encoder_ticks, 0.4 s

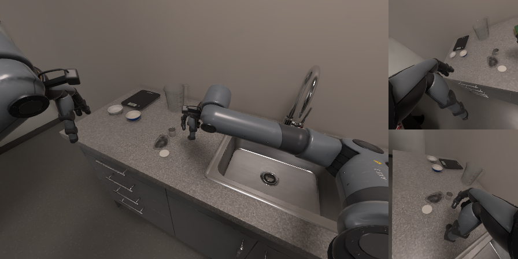R joints 43 63 -42 117 53 -69 66, 603 -156 137, -4 27 -96, 100 -3 -5, 26, tips 17 17 116, 26 75 114, 6 44 74, -13 41 66. L joints 56 56 -27 125 57 -105 60, 550 153 300, 0 0 -100, -100 0 0, 96, tips 17 13 122, 29 -106 123, 6 -107 125, -18 -107 121. Torso joints 704. Camera 132 -27 559, 73 -24 -64, -31 -95 0
2535,2766,1571,3385,2653,1267,2801,26,17,17,116,26,75,114,6,44,74,-13,41,66,2682,2683,1738,3473,2698,853,2731,96,17,13,122,29,-106,123,6,-107,125,-18,-107,121,704

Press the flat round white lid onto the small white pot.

2558,2595,1487,3227,2559,1359,2850,35,18,11,111,27,81,113,6,44,75,-13,40,67,2680,2683,1737,3474,2697,854,2731,96,17,13,122,29,-106,123,6,-107,125,-18,-107,121,705
